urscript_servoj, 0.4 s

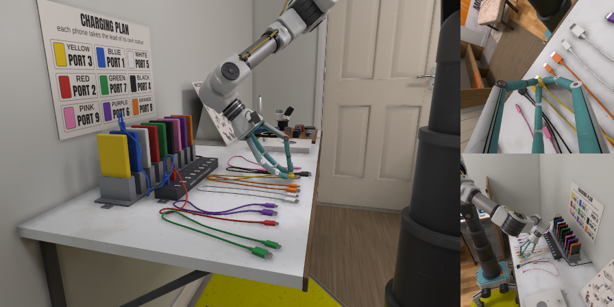R joints 55 39 -98 90 92 -90 45, 305 -229 36, -66 -10 -74, 73 10 -67, 12, tips 0 -4 199, 12 13 201, -11 11 201. Torso joints 520. Base. Camera 214 562 286, 30 -92 -25, -95 -30 -2
servoj([0.9667, 0.6735, -1.7186, 1.5772, 1.6040, -1.5756, 0.7894])
rq_move(237)
set_thumb([0.000, -0.004, 0.199])
set_index([0.012, 0.013, 0.201])
set_middle([-0.011, 0.011, 0.201])
set_torso([0.520])
set_base([0.000, 0.000, 0.0000])

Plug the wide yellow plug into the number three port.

servoj([1.0005, 0.7329, -1.7321, 1.7016, 1.5483, -1.5152, 0.8639])
rq_move(255)
set_index([-0.002, 0.012, 0.197])
set_middle([0.003, 0.010, 0.197])
